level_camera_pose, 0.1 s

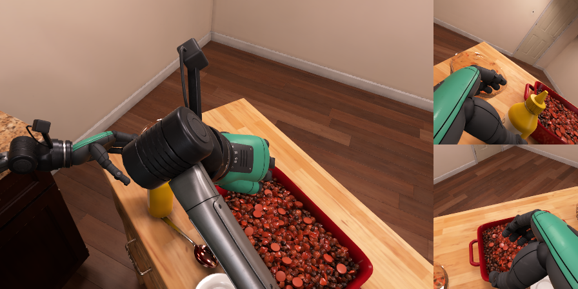R 52 354 326, -13 78 61, 99 11 8, 58, tips 15 10 124, 21 83 125, 4 84 125, -12 84 122, -27 86 109. L -132 533 450, 89 35 -28, -31 2 -95, 92, tips 15 7 124, 21 -101 125, 4 -101 125, -12 -101 122, -28 -101 104. Camera 675, 7 71 70, 100 -9 0
R513589331487578561599511508058t500500500i500500500m500500500r500500500l500500500 L467633362589535472469502405092t500500500i500500500m500500500r500500500l500500500

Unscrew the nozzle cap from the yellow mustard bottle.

R506584335487580559598520495059t500499500l500500501 L468638362593521471470501405093l500499500
